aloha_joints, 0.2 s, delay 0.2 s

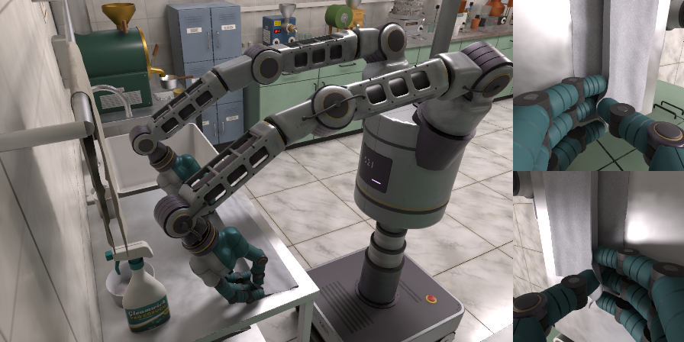R joints 1 87 -18 33 -2 92 0, 735 -216 898, -53 0 -85, 85 0 -53, 0, tips 0 -12 230, 37 7 233, 0 15 236, -37 8 233. L joints -7 94 -57 29 36 97 -9, 743 201 897, -53 0 -85, -85 0 53, 0, tips 0 12 233, 37 -2 233, 0 -15 237, -37 -2 233. Torso joints 257. Camera 1034 856 1695, -36 -78 -52, -91 42 0
[-0.128, 1.648, -1.000, 0.508, 0.632, 1.690, -0.165, 0.00, 0.000, 0.012, 0.233, 0.037, -0.002, 0.233, 0.000, -0.015, 0.237, -0.037, -0.002, 0.233, 0.009, 1.511, -0.319, 0.577, -0.043, 1.604, -0.007, 0.00, 0.000, -0.012, 0.230, 0.037, 0.007, 0.233, 0.000, 0.015, 0.236, -0.037, 0.008, 0.233, 0.257]

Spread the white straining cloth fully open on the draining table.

[-0.136, 1.641, -1.000, 0.524, 0.631, 1.679, -0.168, 0.03, 0.000, 0.024, 0.232, 0.037, -0.021, 0.235, 0.000, -0.023, 0.235, -0.037, -0.020, 0.235, 0.008, 1.503, -0.318, 0.584, -0.043, 1.599, -0.009, 0.06, 0.000, -0.026, 0.231, 0.037, 0.024, 0.235, 0.000, 0.024, 0.235, -0.037, 0.025, 0.235, 0.257]
